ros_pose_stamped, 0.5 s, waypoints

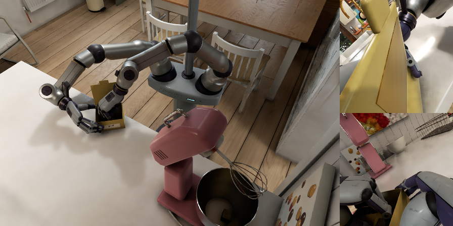R 599 -208 47, -49 75 -43, 84 55 0, 106, tips 17 -14 135, 28 116 137, 5 105 138, -17 105 134. L 564 -180 30, 3 -2 -100, -85 53 -3, 7, tips 16 -28 137, 24 -72 138, 5 -31 83, -11 -27 73. Camera 1096 345 902, -58 -25 -78, -39 92 0
right_pose: {position: {x: 0.5994, y: -0.2081, z: 0.0467}, orientation: {x: -0.404, y: -0.744, z: -0.253, w: 0.469}}
right_gripper: {position: 0.1056}
right_thumb: {thumb_x: 0.0166, thumb_y: -0.0137, thumb_z: 0.1348}
right_index: {index_x: 0.0285, index_y: 0.1156, index_z: 0.1369}
right_middle: {middle_x: 0.0055, middle_y: 0.1047, middle_z: 0.1384}
right_ring: {ring_x: -0.0167, ring_y: 0.1053, ring_z: 0.1342}
left_pose: {position: {x: 0.5637, y: -0.1800, z: 0.0302}, orientation: {x: -0.484, y: 0.875, z: -0.013, w: 0.007}}
left_gripper: {position: 0.0071}
left_thumb: {thumb_x: 0.0159, thumb_y: -0.0279, thumb_z: 0.1367}
left_index: {index_x: 0.0243, index_y: -0.0717, index_z: 0.1380}
left_middle: {middle_x: 0.0055, middle_y: -0.0312, middle_z: 0.0834}
left_ring: {ring_x: -0.0109, ring_y: -0.0270, ring_z: 0.0733}

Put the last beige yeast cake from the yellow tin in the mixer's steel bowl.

right_pose: {position: {x: 0.5993, y: -0.2080, z: 0.0465}, orientation: {x: -0.405, y: -0.744, z: -0.251, w: 0.469}}
right_gripper: {position: 0.0922}
right_thumb: {thumb_x: 0.0169, thumb_y: -0.0037, thumb_z: 0.1375}
right_index: {index_x: 0.0284, index_y: 0.1120, index_z: 0.1381}
right_middle: {middle_x: 0.0055, middle_y: 0.1001, middle_z: 0.1382}
right_ring: {ring_x: -0.0166, ring_y: 0.1038, ring_z: 0.1343}
left_pose: {position: {x: 0.5636, y: -0.1801, z: 0.0713}, orientation: {x: -0.484, y: 0.875, z: -0.013, w: 0.007}}
left_gripper: {position: 0.0000}
left_thumb: {thumb_x: 0.0173, thumb_y: -0.0382, thumb_z: 0.1347}
left_index: {index_x: 0.0233, index_y: -0.0622, index_z: 0.1357}
left_middle: {middle_x: 0.0055, middle_y: -0.0315, middle_z: 0.0792}
left_ring: {ring_x: -0.0109, ring_y: -0.0281, ring_z: 0.0707}
